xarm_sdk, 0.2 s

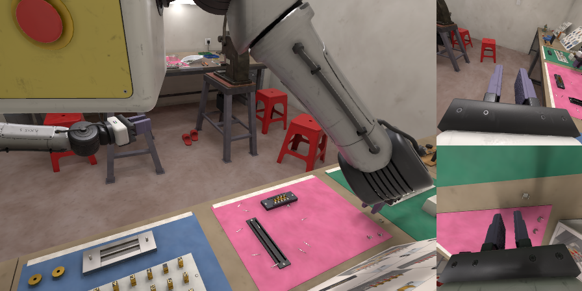R 146 -718 47, 0 1 -100, -91 -41 0, 18. L 371 -43 221, 56 -83 0, -83 -56 0, 24. Base. Camera -339 -189 554, 86 -11 -51, -10 -99 3
right.set_servo_cartesian([145.7, -718.2, 47.4, -179.8, 0.4, -65.7])
right.set_gripper_position(162)
left.set_servo_cartesian([371.4, -43.0, 221.0, -71.7, -89.9, -164.6])
left.set_gripper_position(213)
base.move(0.0, 0.0, 0.0)

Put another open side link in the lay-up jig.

right.set_servo_cartesian([134.0, -746.2, 43.4, -180.0, 0.1, -74.7])
left.set_servo_cartesian([371.4, -43.0, 221.0, -69.4, -89.9, -166.9])
